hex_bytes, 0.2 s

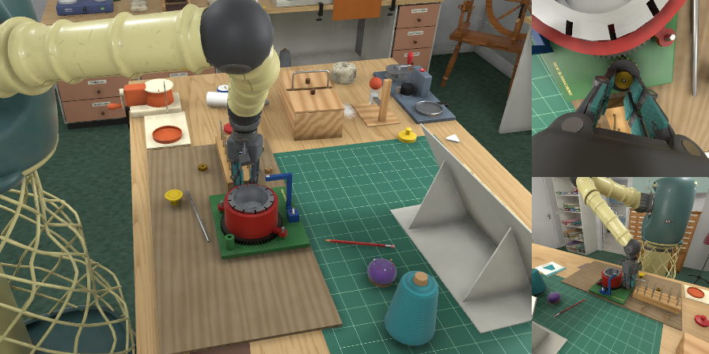R -50 851 1152, -1 100 0, -96 0 27, 26. Base. Camera 919, 0 58 81, 100 0 0

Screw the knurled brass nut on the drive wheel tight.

8057DD802801804A8AD09800800800
